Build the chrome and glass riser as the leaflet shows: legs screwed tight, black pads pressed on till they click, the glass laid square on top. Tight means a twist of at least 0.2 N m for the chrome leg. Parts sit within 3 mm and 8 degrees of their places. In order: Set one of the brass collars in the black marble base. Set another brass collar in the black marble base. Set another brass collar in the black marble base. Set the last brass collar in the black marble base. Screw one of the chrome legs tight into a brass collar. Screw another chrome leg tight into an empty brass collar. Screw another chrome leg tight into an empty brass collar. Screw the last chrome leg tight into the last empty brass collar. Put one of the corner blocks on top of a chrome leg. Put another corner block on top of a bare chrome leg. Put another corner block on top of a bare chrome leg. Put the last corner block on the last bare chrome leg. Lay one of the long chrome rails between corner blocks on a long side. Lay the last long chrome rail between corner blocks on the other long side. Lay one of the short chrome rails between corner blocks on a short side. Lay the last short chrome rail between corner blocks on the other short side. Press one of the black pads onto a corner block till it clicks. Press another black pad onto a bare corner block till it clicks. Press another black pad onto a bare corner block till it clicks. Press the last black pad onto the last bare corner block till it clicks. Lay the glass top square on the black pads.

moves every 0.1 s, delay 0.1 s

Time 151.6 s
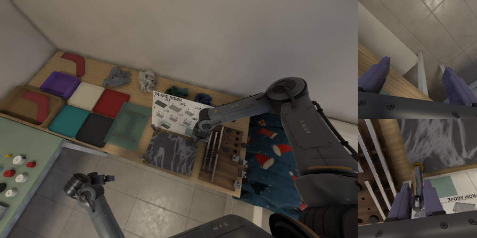C568 R533710300499600499405499532024e586590305 L397709239500600501405500469094e461651177 E483568

R501502500500524500500
R501502500500547500500
R501501500500555500500
R501501500500556500500
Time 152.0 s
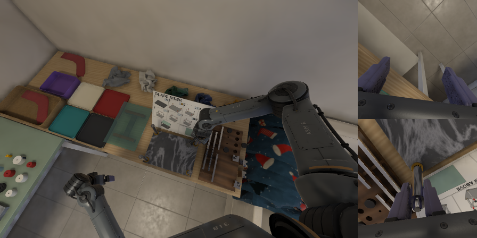C568 R533710300499600500428499569024e588592304 L397709239500600501405500469094e461651177 E483568

R501501501500556500500e508511494
R500502501500556500500
R500502501500556500500
R500501501500556500500
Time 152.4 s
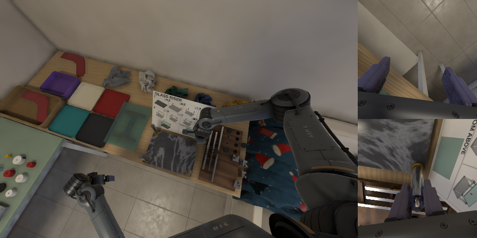C568 R532710300499600501514499599024e593599300 L397709239500600501405500469094e461651177 E483568

R501501501500556500500
R501501500500556500500
R501501500500556500500
R501501500500556500500
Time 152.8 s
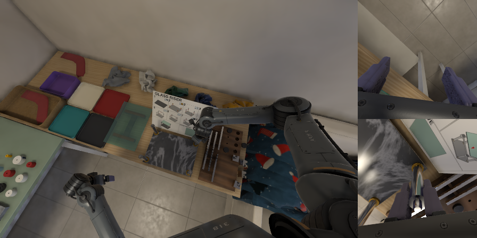C568 R533710300500600501577499563024e596603297 L397709239500600501405500469094e461651177 E483568

R501501500500556500500
R501501500500556500500e504510493
R500501500500556500500
R500501499500556500500
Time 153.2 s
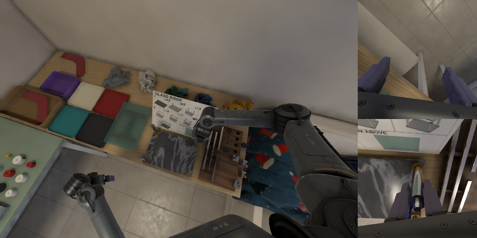C568 R533710300501600501599499484024e598608293 L397709239500600501405500469094e461650177 E483568

R500501499500556500500
R500501499500555500500
R500501499500556500500
R500501499500556500500
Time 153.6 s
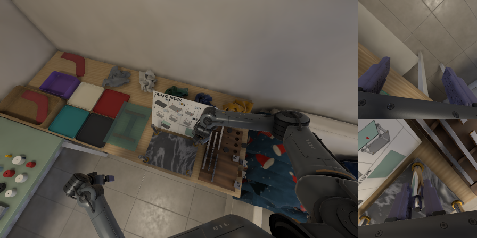C568 R533710300501600500554499416024e600613289 L397709239500600501405500469094e461651177 E483568

R500501499500555500500e502508492
R500501499500555500500
R500501500500555500500
R500501500500556500500
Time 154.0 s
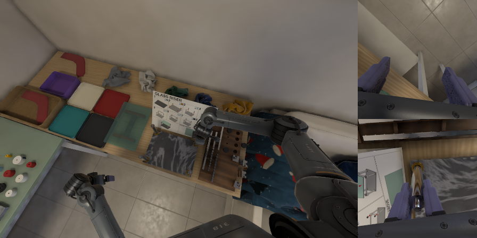C568 R533710300501600499473499404024e601617286 L397709239500600501405500469094e461651177 E483568

R500501500500556500500
R500501500500555500500
R500501500500555500500e500508492
R500501500500555500500
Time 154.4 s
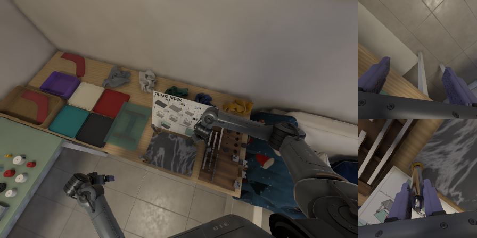C568 R533710300500600499410499456024e601622281 L397709239500600501405500469094e461651177 E483568

R500501500500556500500
R500501500500553500515
R500502500500536500514
R501502500500518500500
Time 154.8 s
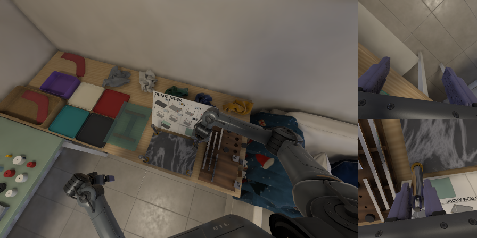C568 R533710300499600499407499536024e600627277 L397709239500600501405500469094e461651177 E483568

hold
R501502500500501500500
hold
hold
hold
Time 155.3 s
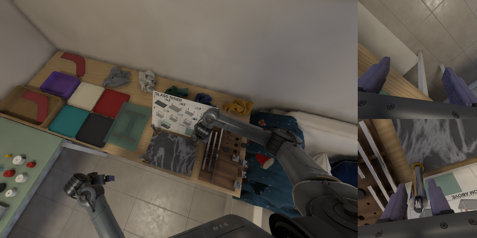C568 R533711300499600499409499542038e600627276 L397709239500600501405500469094e461651177 E483568

hold
R500499500500477500500
R499499501500453500500
R500500501500445500500
R500500500500445500500e502488512
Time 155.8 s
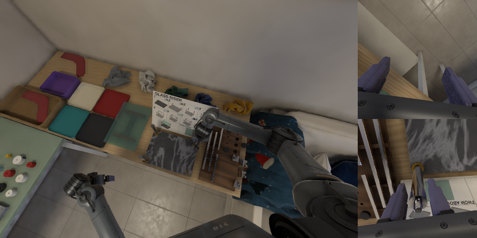C568 R533710300499600499400499508038e600626278 L397709239500600501405500469094e461651177 E483568

R501500500500445500500
R500500501500445500500
R499500500500444500500
R499500499500444500500
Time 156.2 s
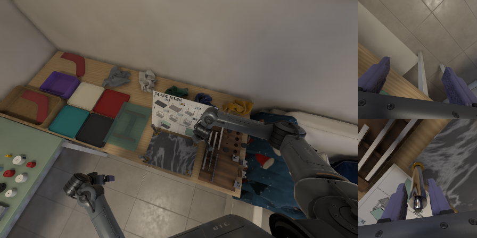C568 R533710300500600499427499431038e601621283 L397709239500600501405500469094e461651177 E483568

R500500500500445500500
R500500500500445500500
R500500500500445500500e499488511
R500500500500445500500
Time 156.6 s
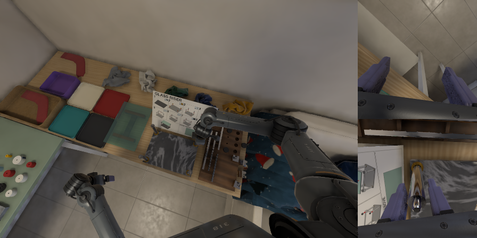C568 R532710300501600499503499400038e600617286 L397709239500600501405500469094e461651177 E483568

R501500501500445500500
R500501500500445500500
R500501500500445500500
R500500500500445500500
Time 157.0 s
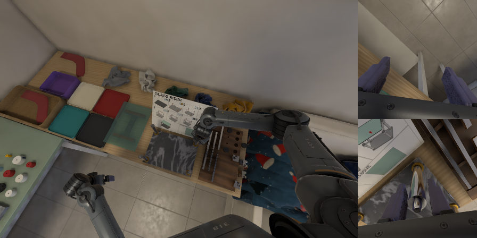C568 R533710300501600500583499444038e599611291 L397709239500600501405500469094e461651177 E483568

R500499500500444500500e495486510
R499499500500444500500
R500499501500445500500
R501500500500445500500
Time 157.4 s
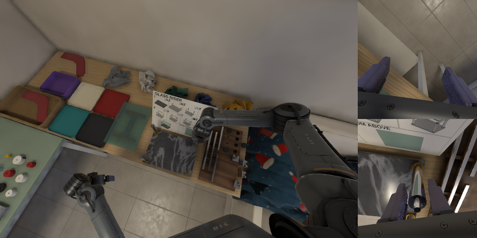C568 R532711300501600501599499515038e597607294 L397709239500600501405500469094e461651177 E483568

R500500500500445500500
R500500499500444500500
R500500500500445500500
R501500500500445500500e492486509
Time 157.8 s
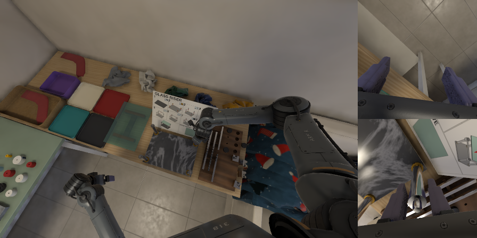C568 R533711300500600502555499584038e595602298 L397709239500600501405500469094e461651177 E483568

R500500500500445500500
R499500500500445500500
R499500500500445500500
R500499500500445500500
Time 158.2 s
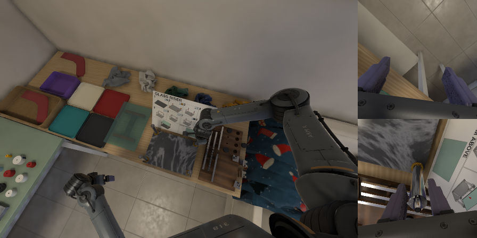C568 R533711300499600501475498597038e591597301 L397709239500600501405500469094e461651177 E483568

R501499500500445500500
R500499500499448500475
R500500500500464500500
R500500501500482500500
